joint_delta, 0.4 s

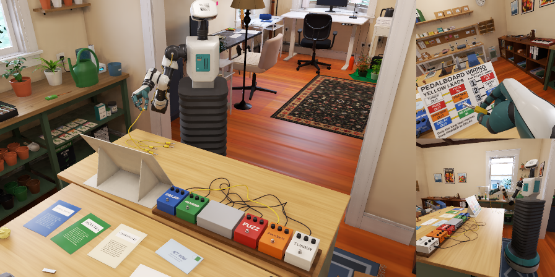R joints 12 16 135 -8 -90 84, 477 -320 305, 72 27 -64, 39 -92 5, 3, tips 16 33 124, 16 57 126, 7 44 64, -10 42 57, -22 41 52. Torso joints 430. Base. Camera 2182 -9 1051, -88 2 -48, 2 100 0

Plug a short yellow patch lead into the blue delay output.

R627347495329450456497t501507498i501492497m500500499r500500499l500500500 B500500500
